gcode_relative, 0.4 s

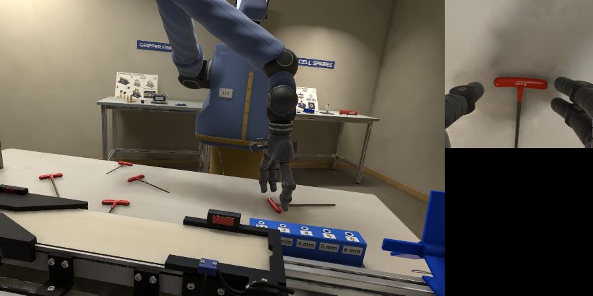R 664 214 784, -3 7 -100, -92 -39 0, 91, tips 0 -58 177, 15 56 178, -15 56 178. Base. Camera 1396 182 1087, -95 -17 -25, -20 98 8

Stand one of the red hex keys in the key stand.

G91 G1 X1.0 Y-0.8 Z-4.3 A0.0 B0.0 C0.0 S92.2
